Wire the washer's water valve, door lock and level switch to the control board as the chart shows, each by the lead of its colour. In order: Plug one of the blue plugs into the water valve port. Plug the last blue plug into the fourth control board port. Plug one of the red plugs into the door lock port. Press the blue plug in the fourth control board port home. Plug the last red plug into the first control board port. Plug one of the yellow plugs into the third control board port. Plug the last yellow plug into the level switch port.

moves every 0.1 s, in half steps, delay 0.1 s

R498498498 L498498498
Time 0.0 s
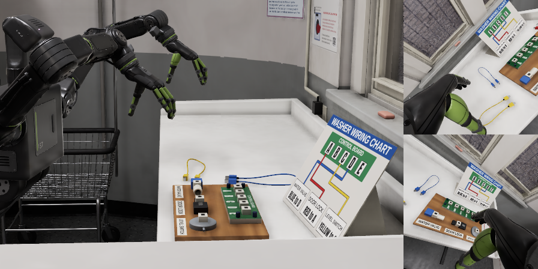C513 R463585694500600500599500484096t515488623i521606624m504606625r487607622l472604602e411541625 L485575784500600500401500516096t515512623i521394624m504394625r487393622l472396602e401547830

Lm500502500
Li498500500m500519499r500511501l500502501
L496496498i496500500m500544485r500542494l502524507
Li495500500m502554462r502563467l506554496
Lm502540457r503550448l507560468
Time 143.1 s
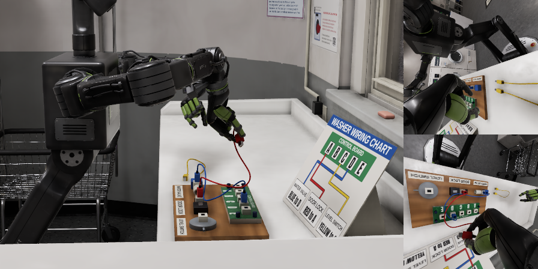C513 R522595666569571491451556567004t513533625i517560626m507545563r490543556l478542551e471549590 L496611781539582459572500569018t515476625i515430626m507457574r490460566l478461559e427569836

R498498498t503515496
hold
hold
R497502520513508496500
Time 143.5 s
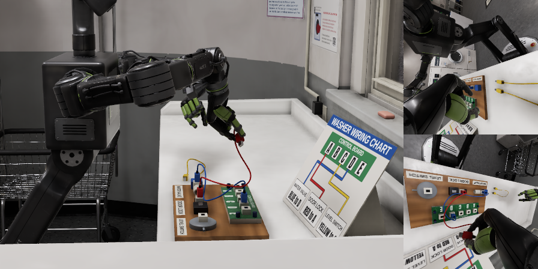C513 R522595666569572491451555567004t513533625i515560626m507545563r490543556l478542551e471549590 L496611781539582459572500569018t515476625i515430626m507457574r490460566l478461559e427569836

R496504542525518494500
R494504552529520492500t503516495i503484495
R494506552531520493500e507508505
R494510554531520494500t503519494i503481493
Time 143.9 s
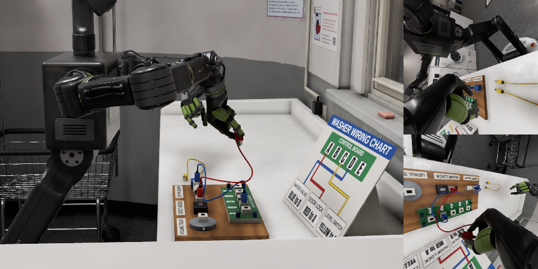C513 R522596674571570494461547579004t513533625i515560626m507545563r490543556l478542551e472551590 L496611781539582459572500569018t515476625i515430626m507457574r490460566l478461559e427569836

R496514554531520494500t502516495i502484494
R500520553533518495500t503519494i503481493
R503524551533518495500t504521493i504479492
R502530553533518497500t504524491i504476490
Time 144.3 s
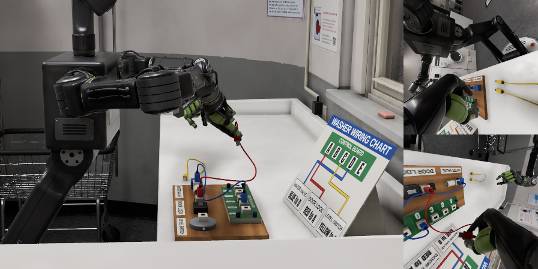C513 R522599686573568499475528593004t513533625i516560626m507545563r490543556l478542551e476555592 L496611782539582459572500569018t515476625i515430626m507457574r490460566l478461559e427568836

R500534555533518497500t504526490i503474489
R500540555531518496500t505528488i504472487
R499544550527516496500
R500548542519510497500
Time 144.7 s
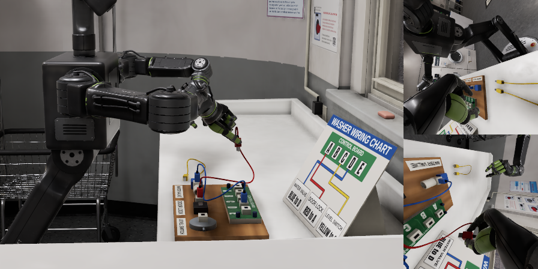C513 R523607698575566505489506599003t512534624i517560626m507545563r490543556l478542551e481568598 L496611781539582459572500569018t515476625i515430626m507457574r490460566l478461559e427568836

R501552535510506498500t506527489
R500558528t505524491i503475490
R499564522t505517495i502482494
R502568514t505514496i501485495
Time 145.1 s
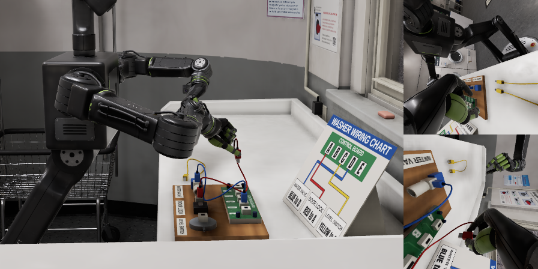C513 R523618707576565507494496600003t512534624i517560626m507545563r490543556l478542551e484583604 L496611781539582459572500569018t515476625i515430626m507457574r490460566l478461559e427568836

R503566508e496540514
R501550504i501485495
R500528500
R498510498
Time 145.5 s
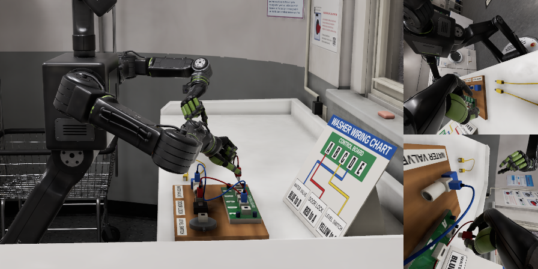C513 R524632710576565507494497600004t513533625i517560627m507545563r490543556l478542551e483592607 L496611781539582459572500569018t515476625i515430626m507457574r490460566l478461559e427569836

R498502498
hold
hold
R500500498504502503500
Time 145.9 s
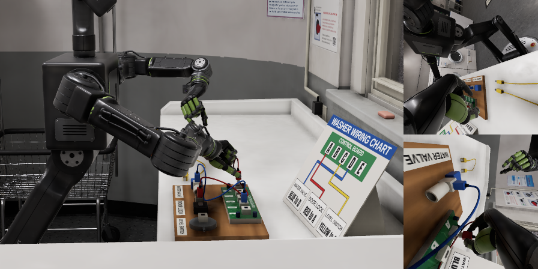C513 R524634710576565507494497600004t514533625i516560626m507545563r490543556l478542551e482593608 L496611781539582459572500569018t515476625i515430626m507457574r490460566l478461559e427569836

R500502500508504503500
R502504500510506503500
R502504500510506503500
hold
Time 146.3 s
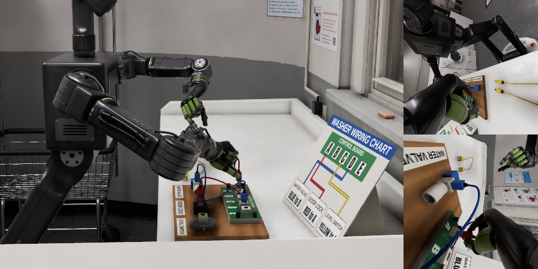C513 R525635710575566508497491600004t514533625i516560626m507545563r490543556l478542551e481595607 L496611781539582459572500569018t515476625i515430626m507457574r490460566l478461559e427569836

hold
hold
R498498498500502500500
R496500497
R496500497500502500500
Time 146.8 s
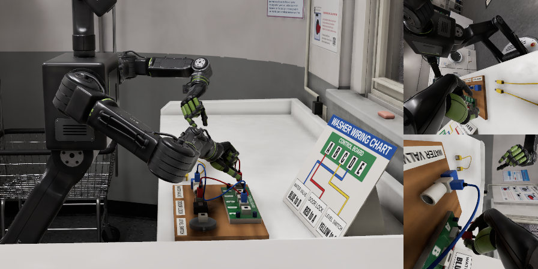C513 R525635710574567508499490599004t514533625i516560626m507545563r490543556l478542551e481597608 L496611781539582459572500569018t515476625i515430626m507457574r490460566l478461559e427569836

R496502497
R496502497
R498502498502500500500
R498502498
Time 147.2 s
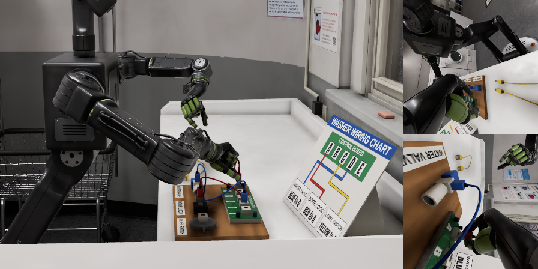C513 R525636710574567507500490599004t514533625i516560626m507545563r490543556l478542551e480597608 L496611781539582459572500569018t515476625i515430626m507457574r490460566l478461559e427569836

R498502498502500500500
hold
Rt502516495i502484494
Rt502519494i502482493
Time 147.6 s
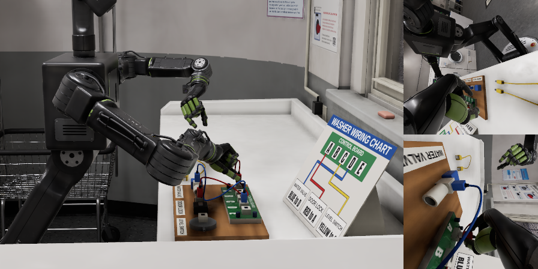C513 R525636710574567508500489599004t514533625i516560626m507545563r490543556l478542551e480598607 L496611781539582459572500569018t515476625i515430626m507457574r490460566l478461559e427569836

Rt502516495i502484495
R498500498502500498500t503515495i503486495
R500502498
R501502496502500500500t503516495i502484494
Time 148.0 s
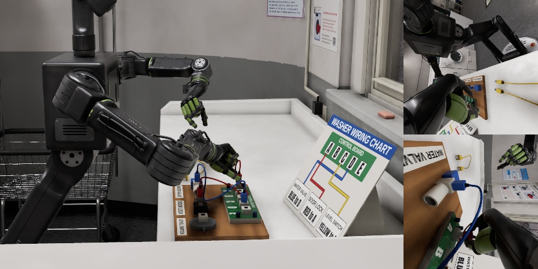C513 R525636710574567508500488599004t513534625i516560626m507545563r490543556l478542551e480598607 L496611781539582459572500569018t515476625i515430626m507457574r490460566l478461559e427569836

R499504496502500500500t503518494i502481493
R499504496502500500500t504520493i503478492
R498506498504500501500t504522492i504476491
R501506496t505525490i505474489
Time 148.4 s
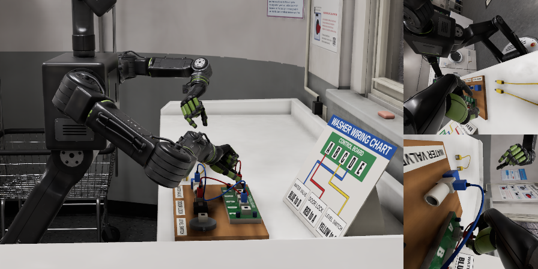C513 R525637710574566509499487599003t512534624i515561626m507545563r490543556l478542551e479599607 L496611781539582459572500569018t515476625i515430626m507457574r490460566l478461559e427569836

Rt506527489i505471487
hold
Ri505472487
hold
